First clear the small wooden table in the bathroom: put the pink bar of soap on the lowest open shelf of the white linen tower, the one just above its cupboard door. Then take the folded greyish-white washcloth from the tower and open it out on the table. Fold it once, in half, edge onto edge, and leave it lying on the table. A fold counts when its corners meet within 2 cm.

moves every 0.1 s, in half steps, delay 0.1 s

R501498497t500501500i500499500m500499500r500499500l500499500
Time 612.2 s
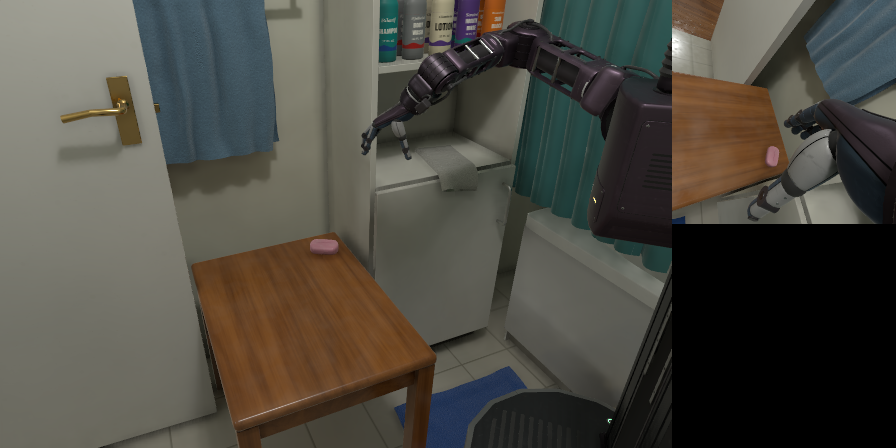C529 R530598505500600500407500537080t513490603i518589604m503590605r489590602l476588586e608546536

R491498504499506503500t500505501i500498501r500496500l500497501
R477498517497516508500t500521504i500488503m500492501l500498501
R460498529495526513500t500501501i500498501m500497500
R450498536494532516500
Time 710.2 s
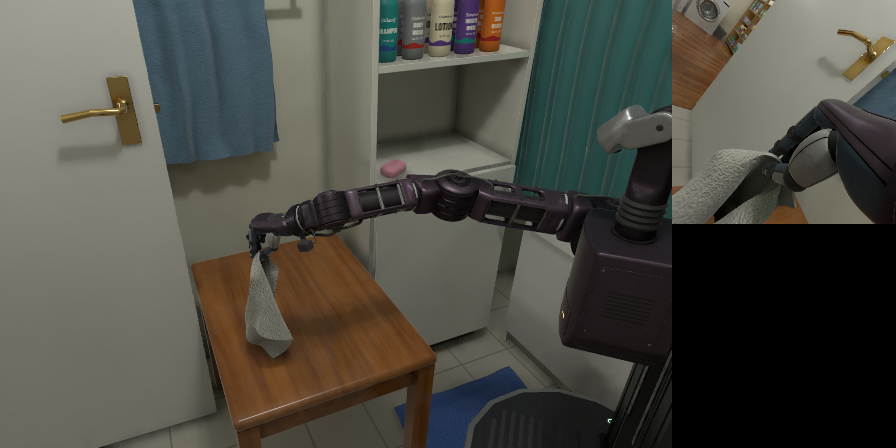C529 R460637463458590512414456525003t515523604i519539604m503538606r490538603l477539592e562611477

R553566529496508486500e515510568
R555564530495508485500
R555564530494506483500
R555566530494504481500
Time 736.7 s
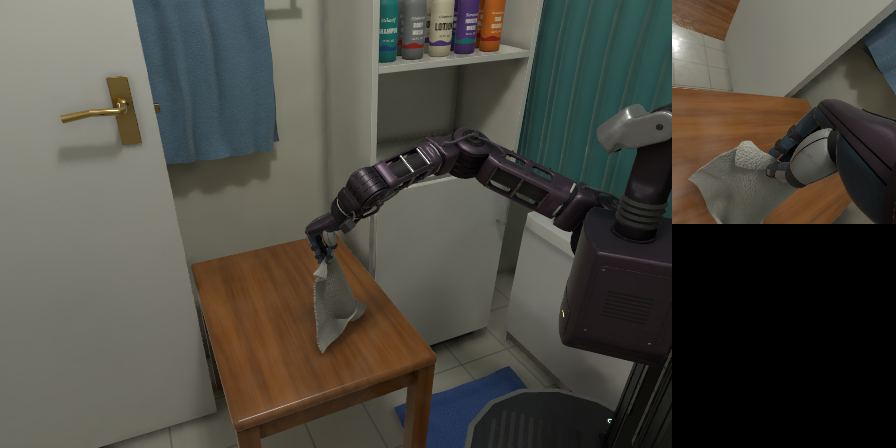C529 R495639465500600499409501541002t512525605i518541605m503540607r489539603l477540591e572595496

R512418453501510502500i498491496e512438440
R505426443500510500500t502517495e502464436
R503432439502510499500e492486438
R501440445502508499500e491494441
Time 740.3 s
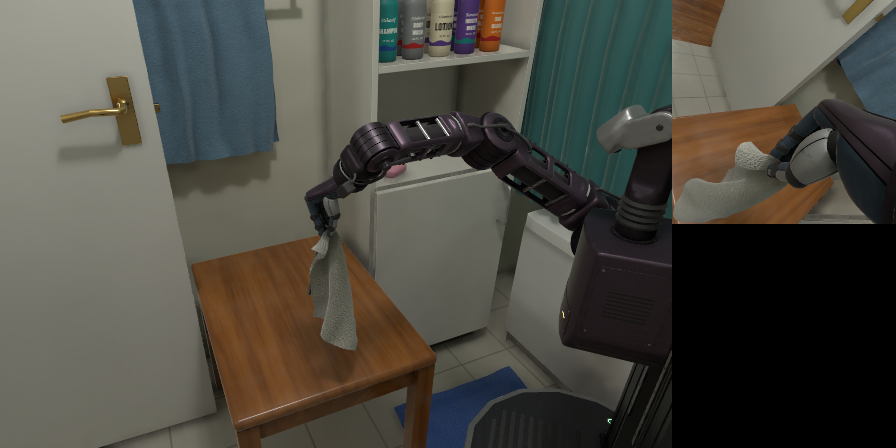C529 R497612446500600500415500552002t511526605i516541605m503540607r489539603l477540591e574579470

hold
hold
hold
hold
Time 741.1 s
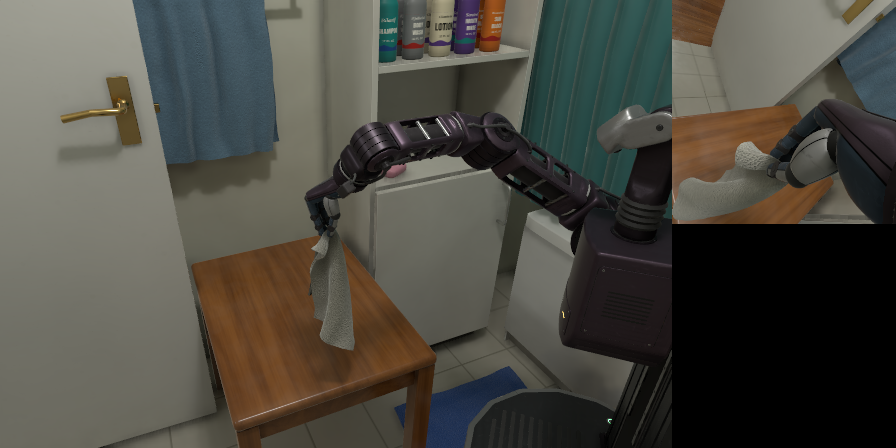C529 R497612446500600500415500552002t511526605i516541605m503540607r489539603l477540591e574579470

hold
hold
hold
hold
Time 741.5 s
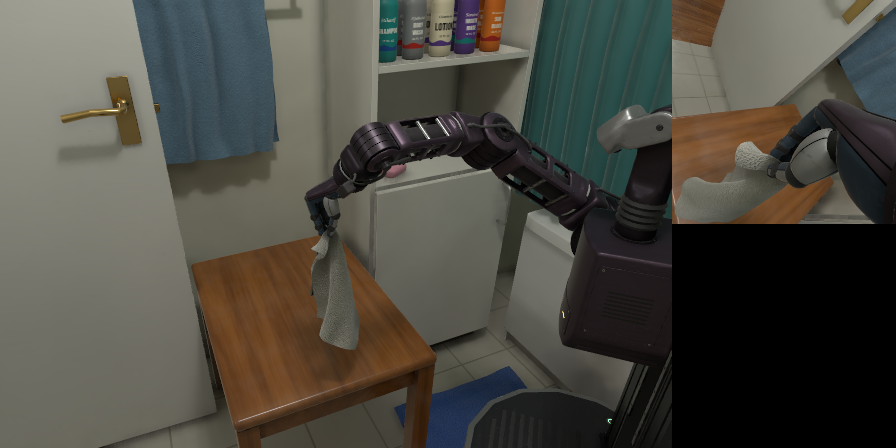C529 R497612446500600500415500552002t511526605i516541605m503540607r489539603l477540591e574579470

hold
hold
hold
hold
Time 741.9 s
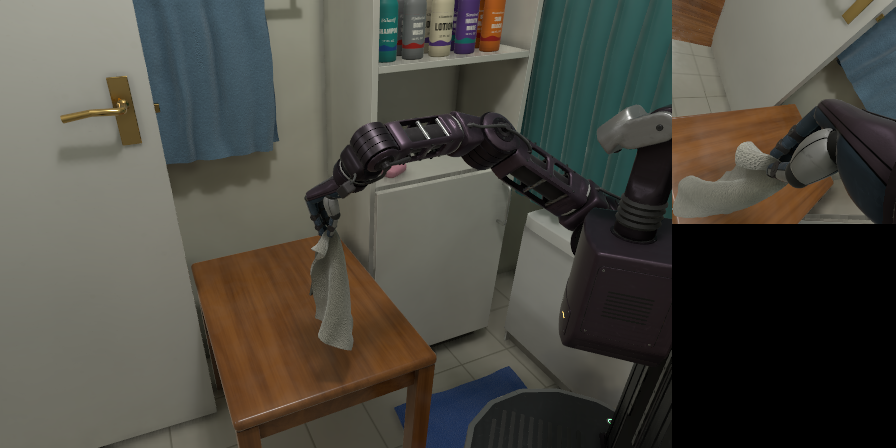C529 R497612446500600500415500552002t511526605i516541605m503540607r489539603l477540591e574579470

hold
hold
hold
hold
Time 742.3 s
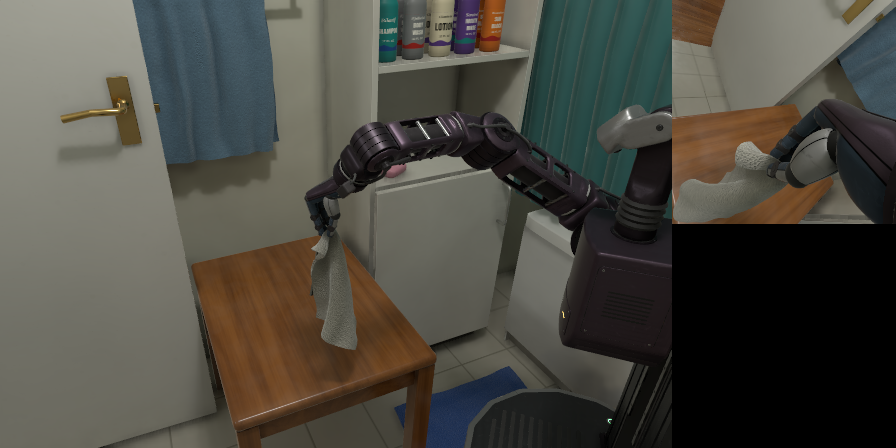C529 R497612446500600500415500552002t511526605i516541605m503540607r489539603l477540591e574579470

hold
hold
hold
hold
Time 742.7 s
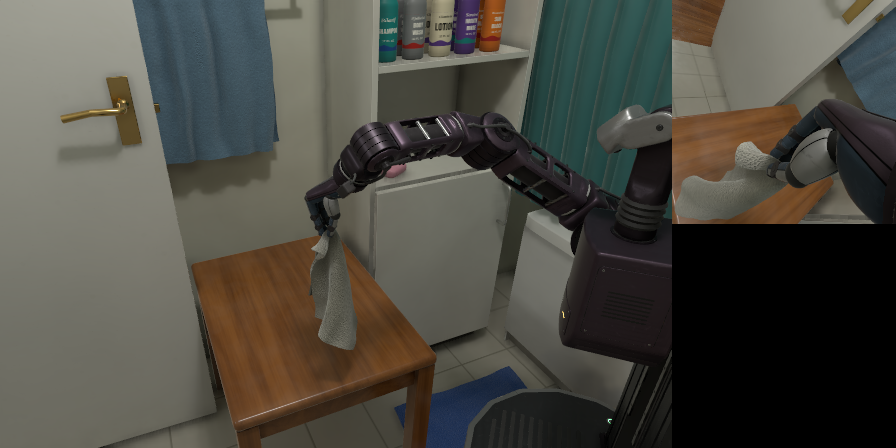C529 R497612446500600500415500552002t511526605i516541605m503540607r489539603l477540591e574579470

hold
hold
hold
hold
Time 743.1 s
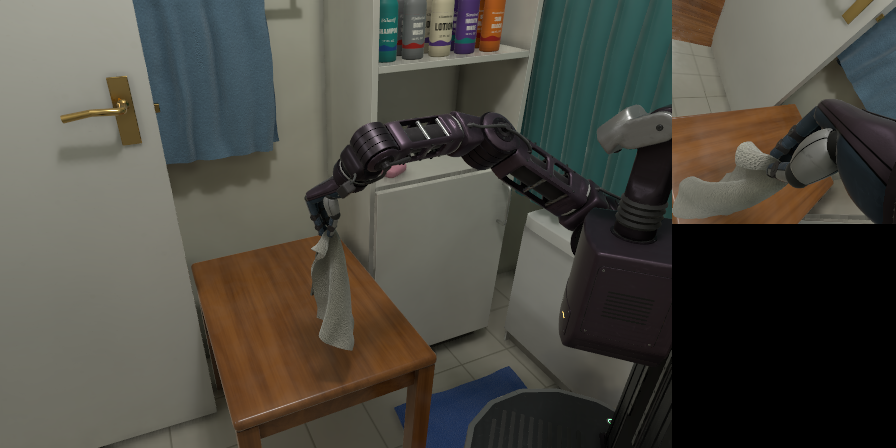C529 R497612446500600500415500552002t511526605i516541605m503540607r489539603l477540591e574579470

hold
hold
hold
hold
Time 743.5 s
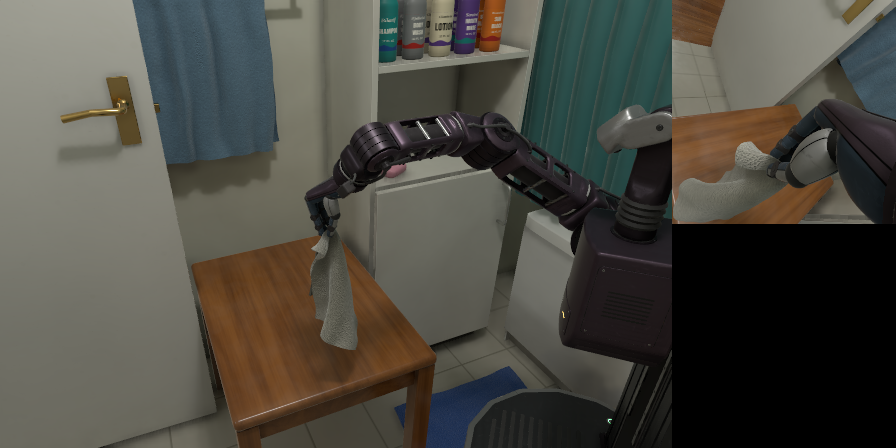C529 R497612446500600500415500552002t511526605i516541605m503540607r489539603l477540591e574579470

hold
hold
hold
hold
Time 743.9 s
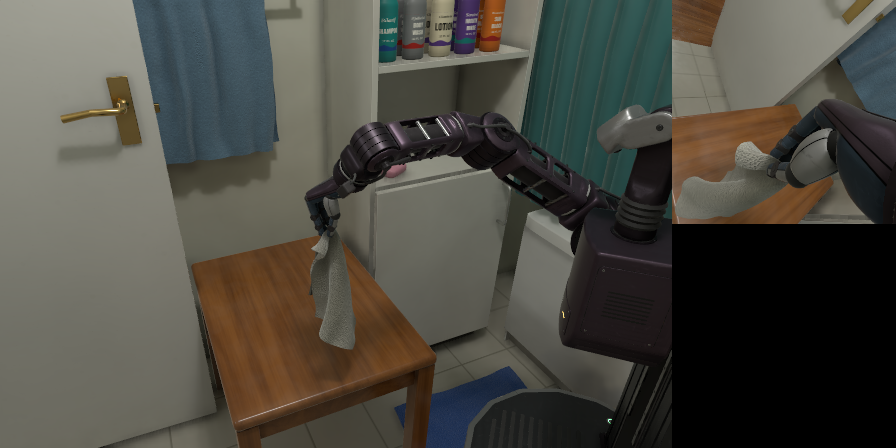C529 R497612446500600500415500552002t511526605i516541605m503540607r489539603l477540591e574579470

hold
hold
hold
hold
R491500495500500504500
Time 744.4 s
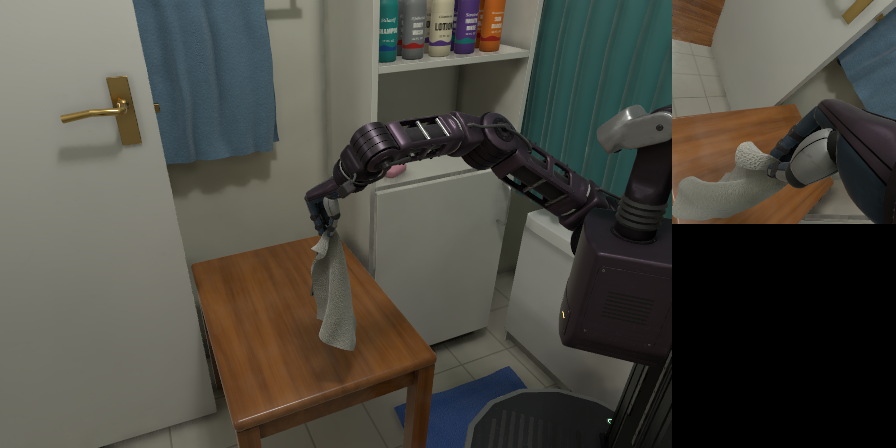C529 R497612446500600500415500552002t511526605i516541605m503540607r489539603l477540591e574579470

R481502493501500506500
R473504493500498509500
R470504492500498509500e483526488
R470504492498498510500
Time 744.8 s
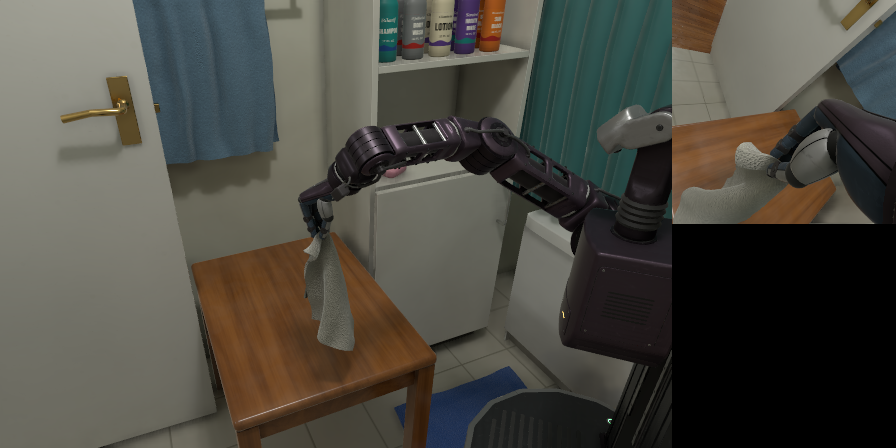C529 R492613445496600500414497552002t511526605i516541605m503540607r489539603l477540591e573580468

R471504489499498512500
R470502492499498512500
R470502492500498511500
R472502491500498509500
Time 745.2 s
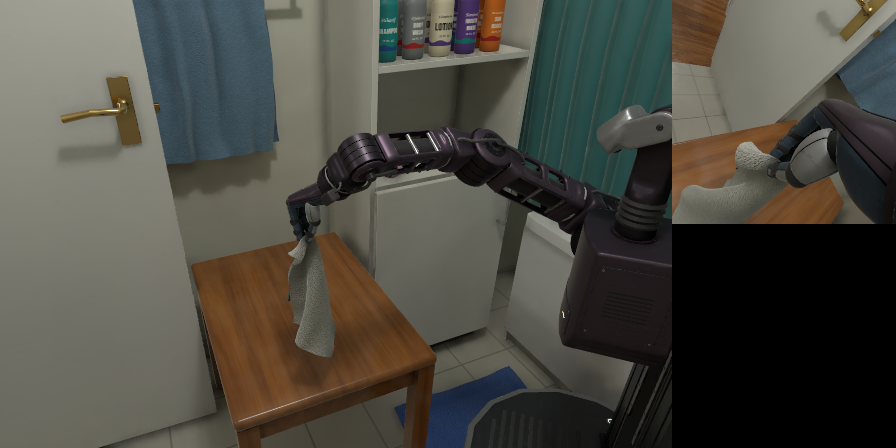C529 R486614443489599498414491551002t511526605i516541605m503540607r489539603l477540591e570585465

R477506493499500507500e490526487
R489522500500500500500
R500546509501500493500
R510564522503500488500
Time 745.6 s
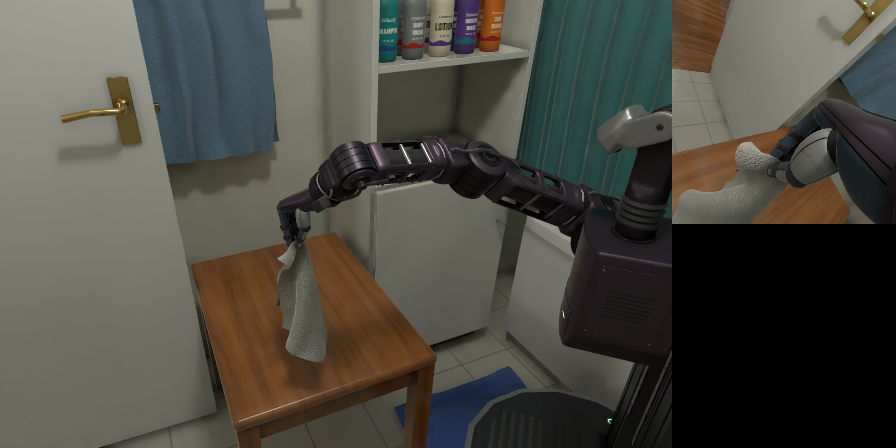C529 R482619443488599498414490550002t511526605i516541605m503540607r489539603l477540591e567591463

R516572535502500486500
R521574546501500488500e494520570
R523572551500500491500e498522578
R526570554501500493500e501522576
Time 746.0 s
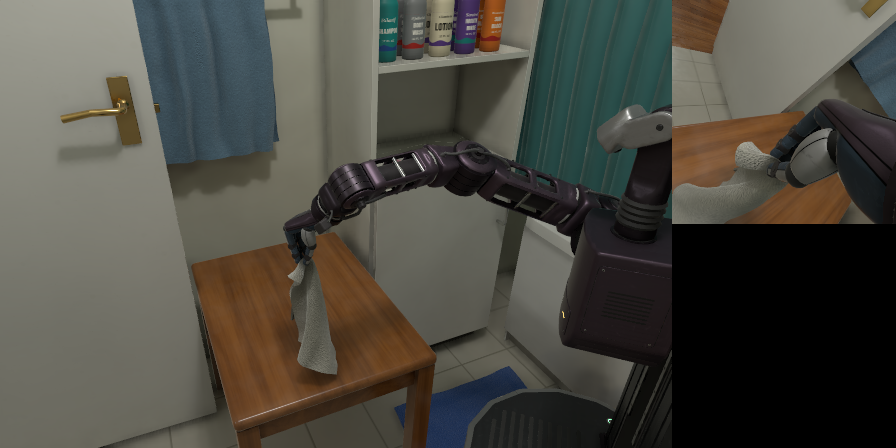C529 R486633452496600500413497550002t511526605i516541605m503540607r489539603l477540591e566594476

R526568554501500493500e507518569
R527566556e510512566
R527568556500500496500e513512562
R526566558
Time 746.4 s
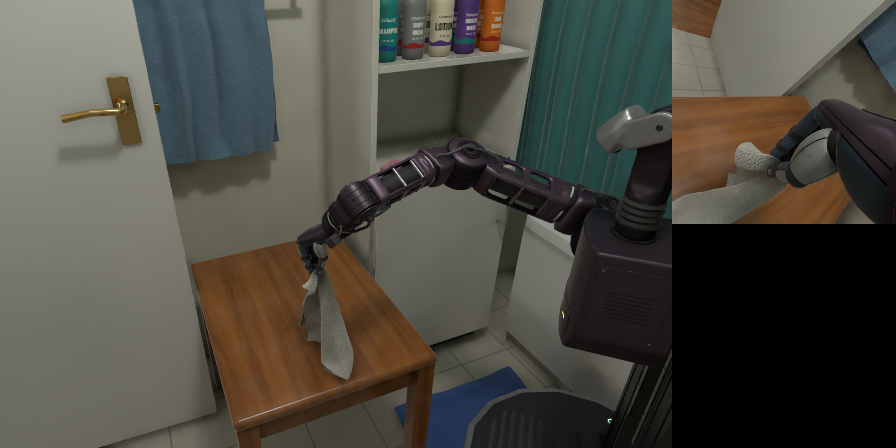C529 R490646461499600500413499550002t511526605i516541605m503540607r489539603l477540591e568597486

R526566558
R529566559
R528564558
R529564559e519536557
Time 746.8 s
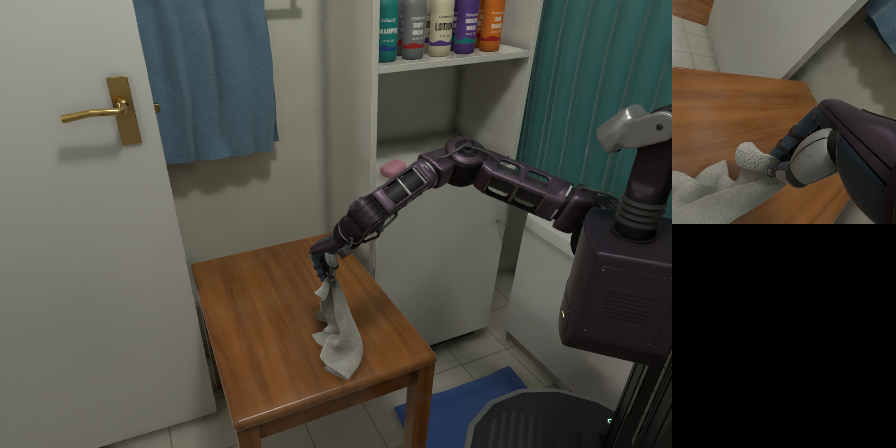C529 R496659473500600500413500550002t511526605i516541605m503540607r489539603l477540591e571601499

R527564560
R528564562
R530560561
R530560561
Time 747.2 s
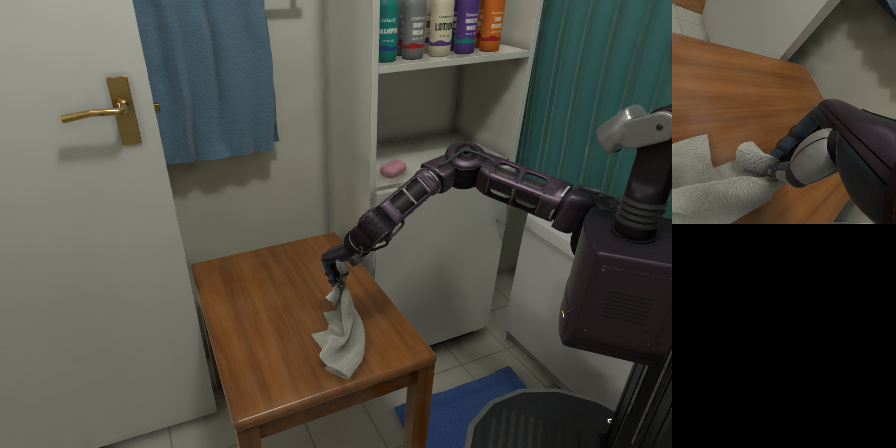C529 R501672486500600500413500550002t511526605i516541605m503540607r489539602l477540591e575607510

R531560563
R531558565
R532554567
R530544567
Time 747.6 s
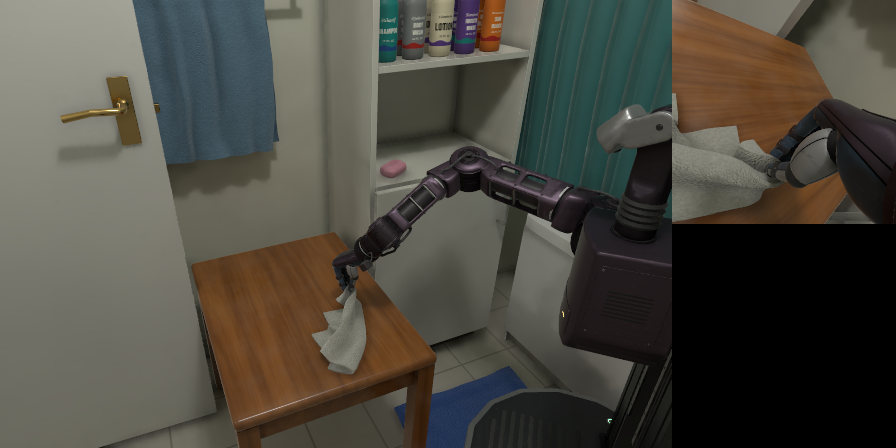C529 R508685500500600500413500550002t511526605i516541605m503540607r489539602l477540591e583615521

R530538566
R528526558
R522518545
R514510527
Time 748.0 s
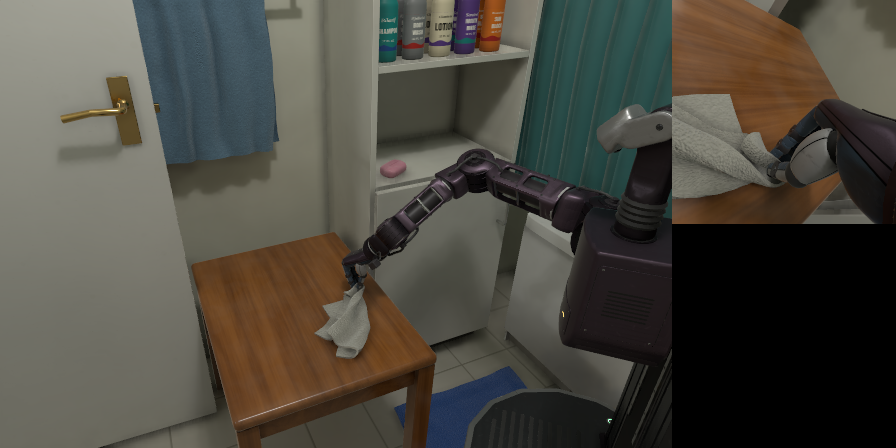C529 R513691512500600500413500550002t511526605i516541605m503540607r489539602l477540591e589618527

hold
hold
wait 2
Rt502515496i500491497
Rt502510497i501498499m500501498r500505500l498505501
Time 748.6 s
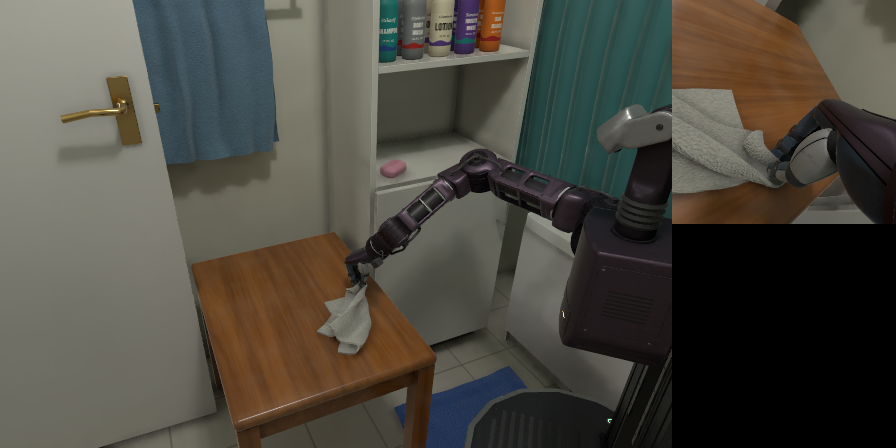C529 R514692513500600500413500550002t511526605i516541605m503540607r489539602l477540591e590619528

Rt502501499i502509501m500511500r500511501l498511501
Rt501496499i501516501m500514500r499516501l499516501
Rt501495500i500517501m501512500r500512500l501515500
Rt500494500i500513499m501509499r501508499l501509499
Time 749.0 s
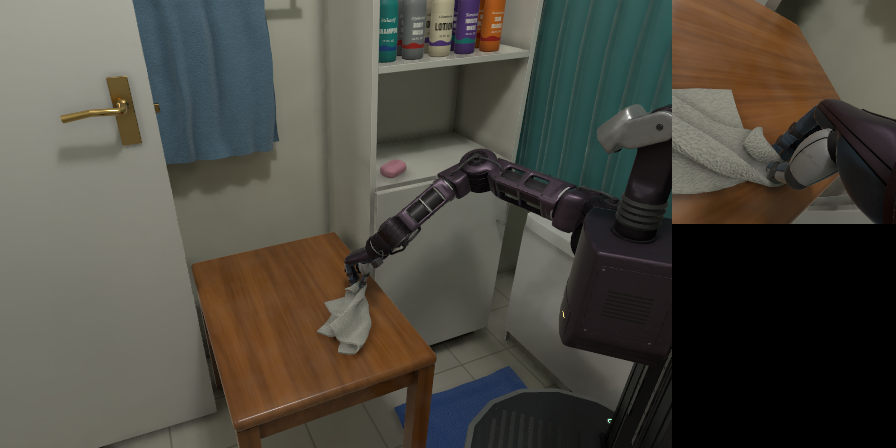C529 R514692513500600500413500550013t513524604i518550607m503551606r489551603l475553593e590619528

Rt500495500i500505499m500505499r501505499l501504499
hold
hold
hold
hold
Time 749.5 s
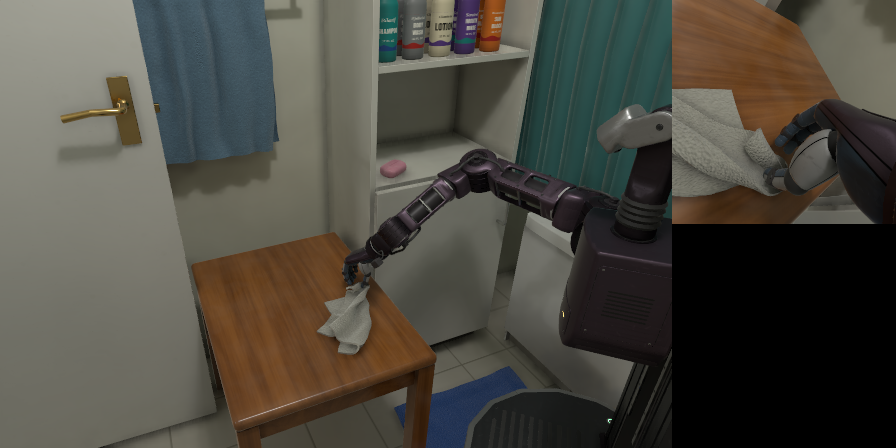C529 R514692513500600500413500550026t513519604i518558605m503558605r490558602l477560592e590619528

Rt500501500
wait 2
R499470498t500492500i500508500m500508500r500508500l500508500
R498446490t500486500i500512500m500512500r500511500l501510500
R488446459t500489500i500510500r500510500e486464484
R478468427499502498500t500495500l500504500
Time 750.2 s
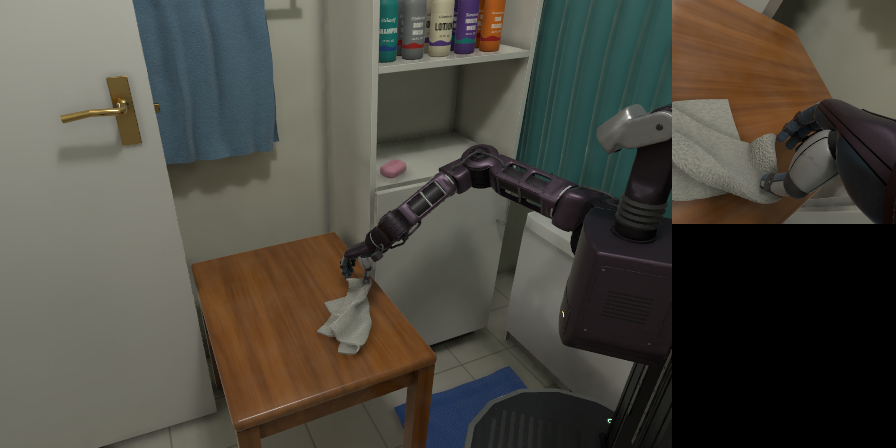C529 R513686512500600500413500550043t513511604i518567606m503567605r490566602l477568592e591616528

R470488404498502496500l500503500
R470502399498504496500t500501500
R470508399l500501500
R472510403499502498500
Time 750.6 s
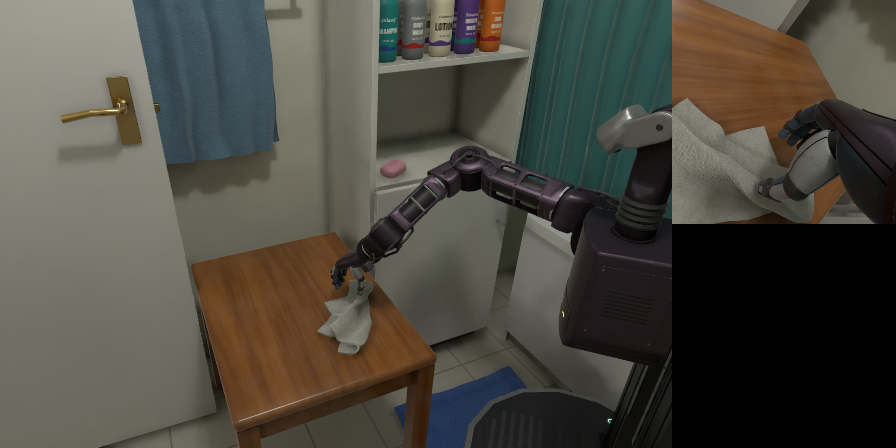C529 R508684494502600499414502552048t513508604i518570606m503569605r490570602l477572592e581613519

R474512413499502498500
R477514425499502498500
R482514440
R487512451499500498500
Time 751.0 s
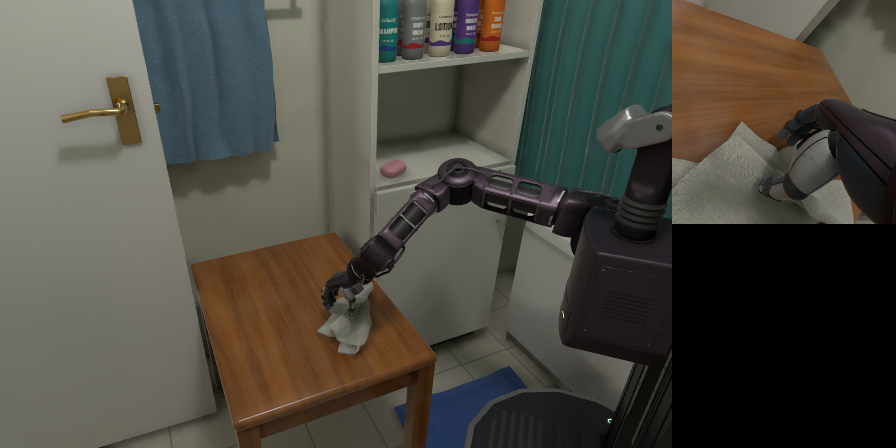C529 R503687478503600498415504553048t513509604i518570606m503569605r490570602l477572592e572616507

R491506471
hold
hold
hold
R500508500
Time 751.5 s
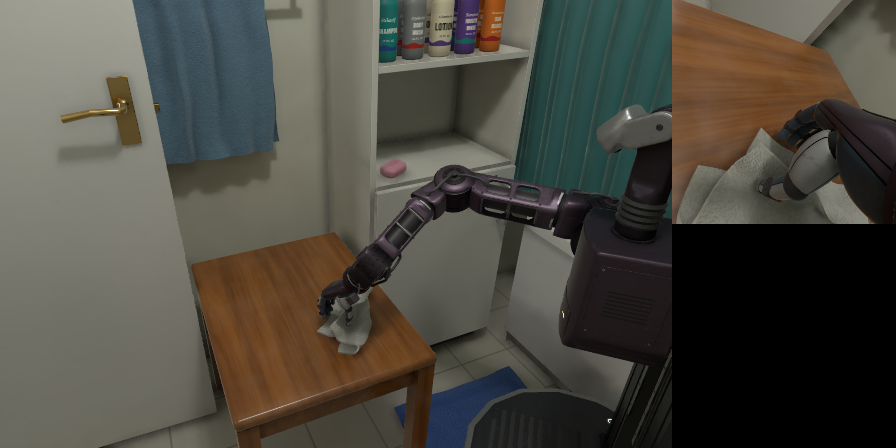C529 R501688473504600498415504553048t513509604i518570606m503569605r490570602l477572592e569618501

R500526500
R500538500499500503500
R499538498
R500528500
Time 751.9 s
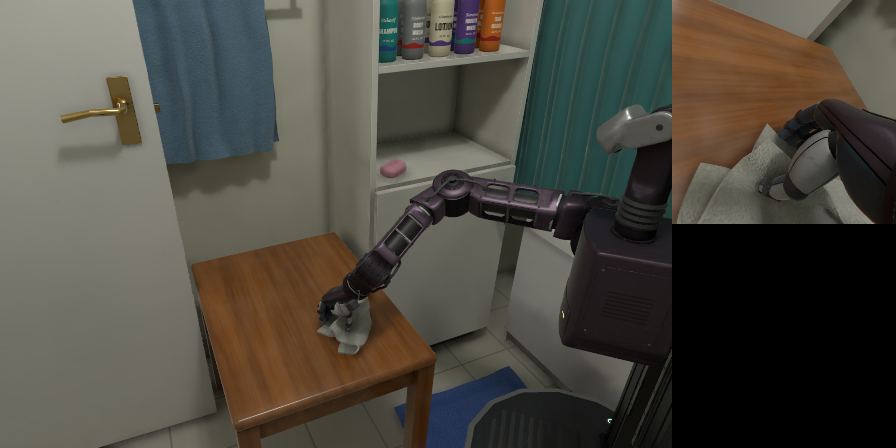C529 R501693473503600498415504553048t513509604i518570606m503569605r490570602l477572592e569621501

R499516498
R502508499
R502506499
R502504499
hold
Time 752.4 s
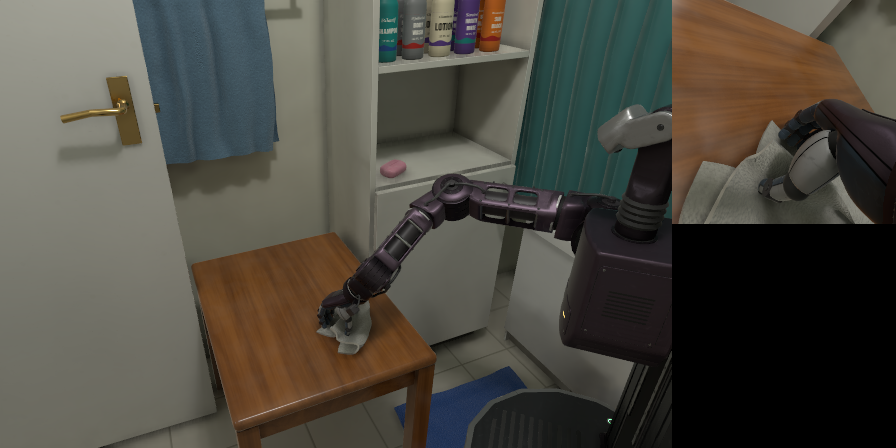C529 R501696473503600497415504553048t512508604i517569606m503569605r490570602l477572592e568623501

hold
Rt501501501
hold
Rm501501501
hold
Rt501494500i500507499m501508500r500507500l500506499
R497504497t502480498i501522498m500522499r500519500l500515495
R494504496t502475496i501524496m500526498r500516500l500514494
R494504496t502478494i500518495m500523497
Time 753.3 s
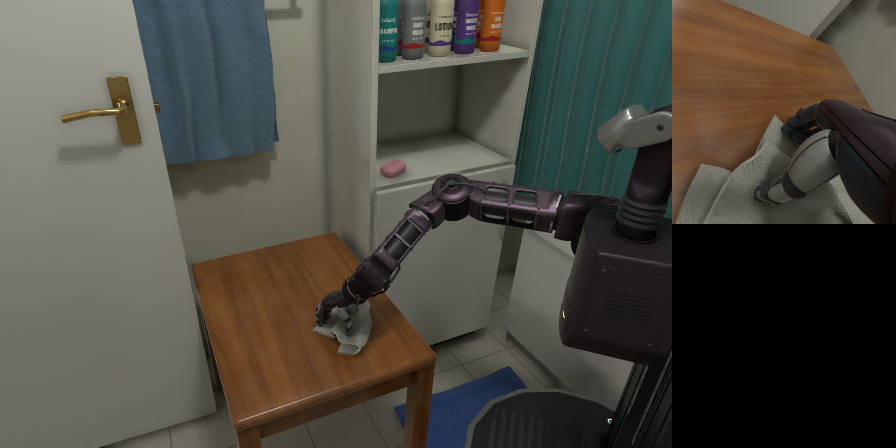C529 R500695473503600498415504553073t513498605i518585605m504583606r490583603l477582589e568623501

R492504497t501486494i500504498m500514497r500505500
R492502497t500493496i500498501r500503500
R492502497t499501501i500497502m500502500
R492502497t499507504i500497501m500498501
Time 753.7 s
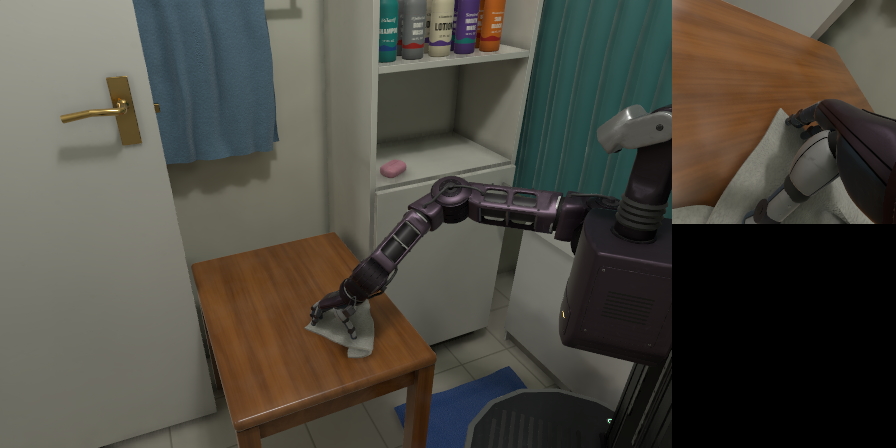C529 R498696473503600498415504553080t514480599i518591603m504600603r489590602l477585587e567624499

R492502497t500509504m500496501
R491504495t499507503i500498501m500495501
R491504495t499505502m500494502
R491504495t499504502m500493502
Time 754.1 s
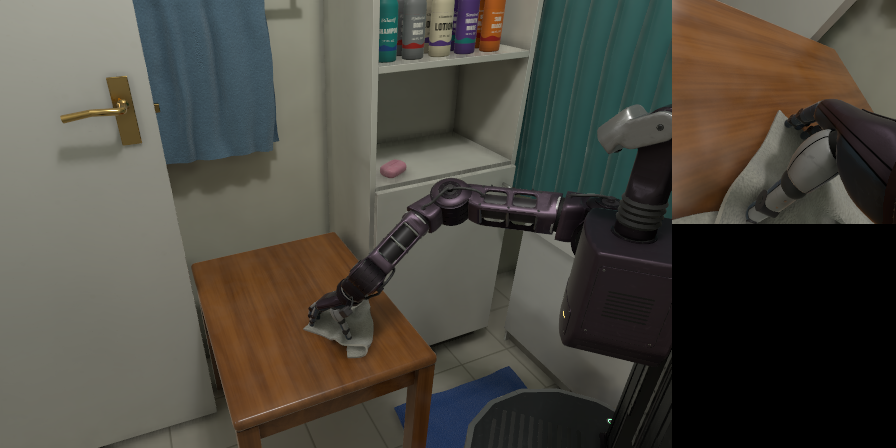C529 R497696472502600498415503553080t513487602i517589604m503597604r489590602l477585587e567625498

R491504495t500504501i501499500m500493501
R491504495i501500500m501493501
R493506494t501503501m501494501
R496506495t501503501m502495501
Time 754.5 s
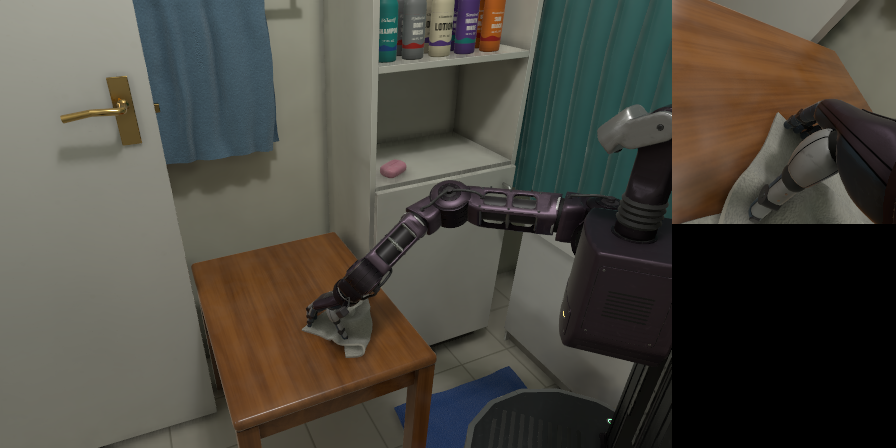C529 R495696472502600498415503553080t512490603i517587605m502591604r490590602l477585587e566625496

Ri501502499
Rm502496502
Rt502502501
Rt502501501i501502500l499502499
